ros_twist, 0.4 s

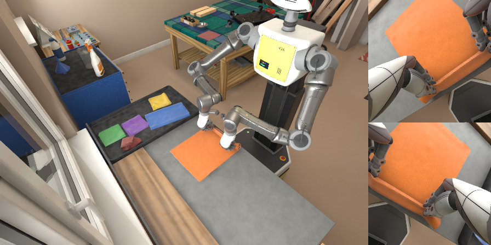R 502 -85 40, -62 -1 -79, 79 1 -62, 0, tips 16 37 137, 25 53 135, 7 55 136, -11 51 131. L 494 90 39, -62 0 -79, -79 -1 62, 2, tips 16 -36 136, 25 -54 136, 6 -55 135, -11 -52 132. Base. Camera 1135 614 1061, -37 -59 -72, -81 59 -7

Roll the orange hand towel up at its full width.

right_twist: {linear: {x: 0.017, y: -0.001, z: -0.004}, angular: {x: 0.00, y: 0.00, z: 0.00}}
right_gripper: {position: 0.000}
right_thumb: {thumb_x: 0.000, thumb_y: 0.000, thumb_z: 0.000}
right_index: {index_x: 0.000, index_y: 0.000, index_z: 0.000}
right_middle: {middle_x: 0.000, middle_y: 0.000, middle_z: 0.000}
right_ring: {ring_x: 0.000, ring_y: 0.000, ring_z: 0.000}
left_twist: {linear: {x: 0.018, y: 0.001, z: -0.002}, angular: {x: 0.00, y: 0.00, z: 0.00}}
left_gripper: {position: 0.000}
left_thumb: {thumb_x: 0.000, thumb_y: 0.000, thumb_z: 0.000}
left_index: {index_x: 0.000, index_y: 0.000, index_z: 0.000}
left_middle: {middle_x: 0.000, middle_y: 0.000, middle_z: 0.000}
left_ring: {ring_x: 0.000, ring_y: 0.000, ring_z: 0.000}
cmd_vel: {linear: {x: 0.000, y: 0.000}, angular: {z: 0.000}}
